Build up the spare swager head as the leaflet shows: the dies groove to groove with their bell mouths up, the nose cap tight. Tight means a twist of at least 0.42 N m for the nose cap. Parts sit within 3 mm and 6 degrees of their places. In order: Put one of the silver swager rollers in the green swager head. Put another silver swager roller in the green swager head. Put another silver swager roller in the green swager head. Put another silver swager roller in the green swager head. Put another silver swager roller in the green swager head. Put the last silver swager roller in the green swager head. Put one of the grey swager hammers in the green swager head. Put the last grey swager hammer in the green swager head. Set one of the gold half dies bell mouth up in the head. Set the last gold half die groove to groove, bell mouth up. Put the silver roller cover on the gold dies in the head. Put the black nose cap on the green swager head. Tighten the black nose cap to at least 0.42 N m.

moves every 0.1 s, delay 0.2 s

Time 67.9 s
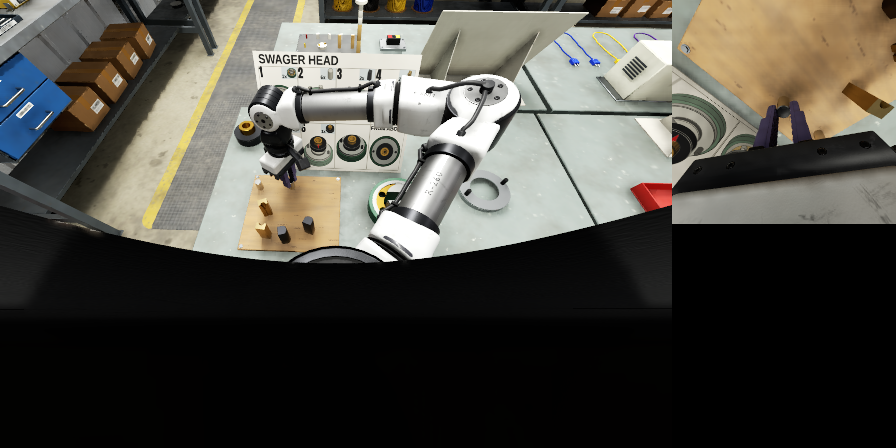C563 R470631356500600501447501415018e556558328 E500563

R502476500
R505484499
R509490499
R514495498
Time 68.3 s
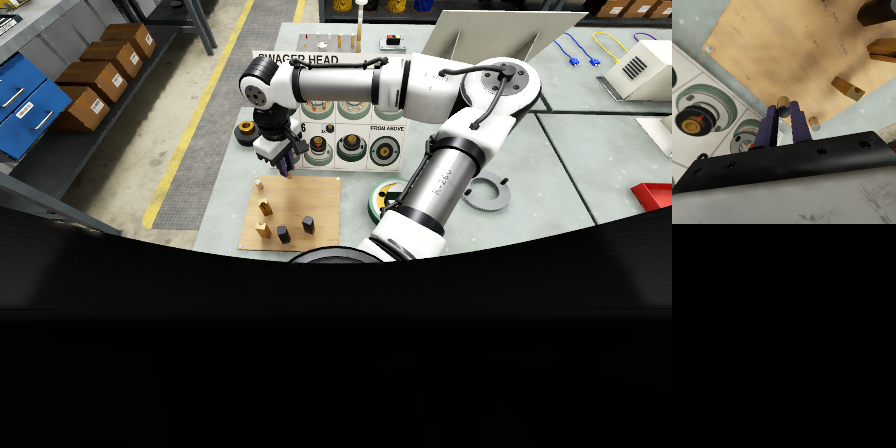C563 R471620356500600501447501415018e556552326 E500563

R520498497
R529500496e522498480
R537500496
R542500494
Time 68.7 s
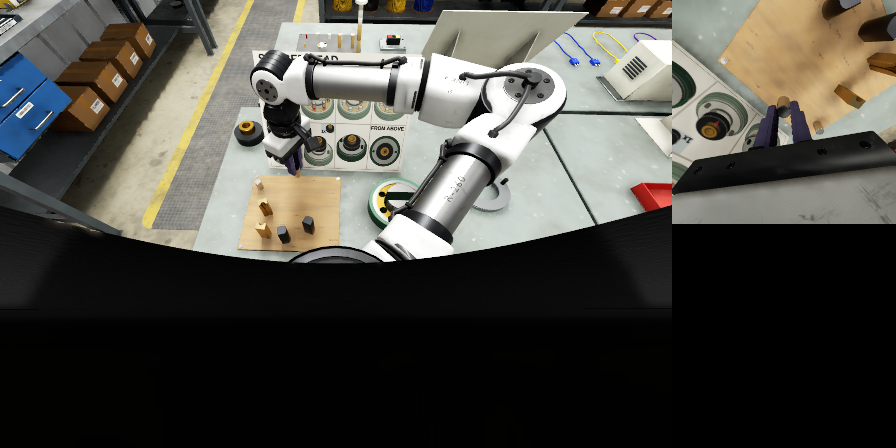C563 R478618354500600501447501415018e561551322 E500563

R544500494e529502465
R545499494
R545498494
R544499494e522502463
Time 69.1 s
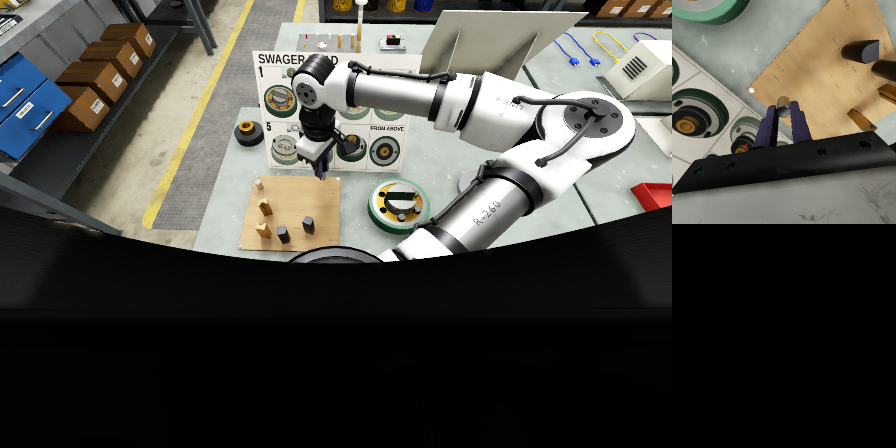C563 R497618352500600501447501415018e574552308 E500563

R543500494
R544501494
R544501495e515503464
R540500495
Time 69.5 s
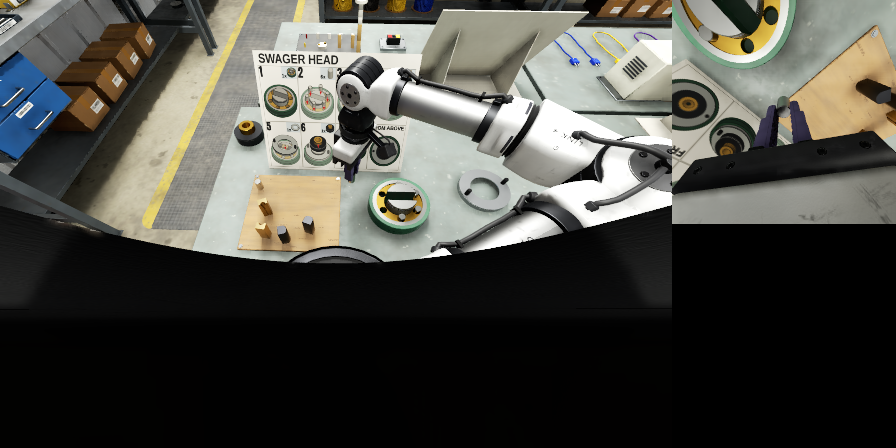C563 R516617349500600501447501415018e584553292 E500563

R534500495
R525501497
R517503498
R511507499
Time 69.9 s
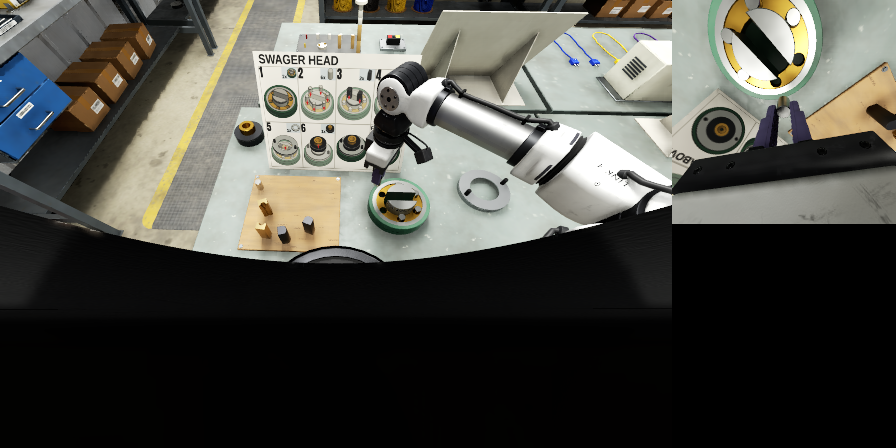C563 R532618347500600501447501415018e589556277 E500563

R507511499
R503516499e501504499
R501520500
R500516500
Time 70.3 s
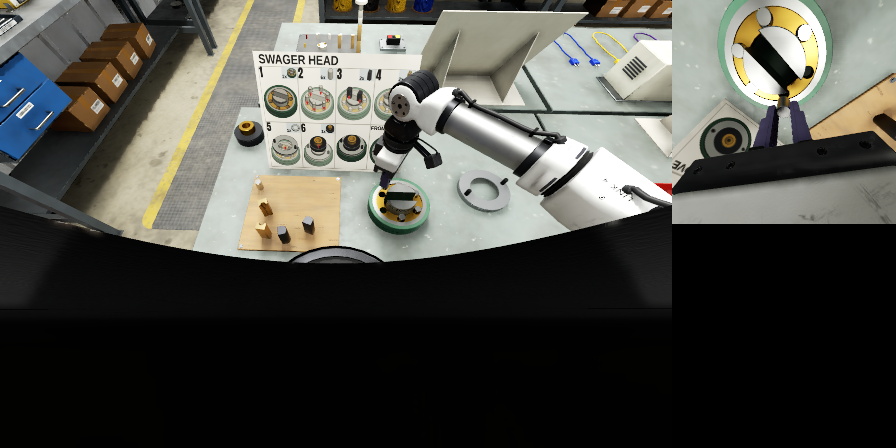C563 R536622347500600501447501415018e591558274 E500563

R500510500
R500505500
hold
hold
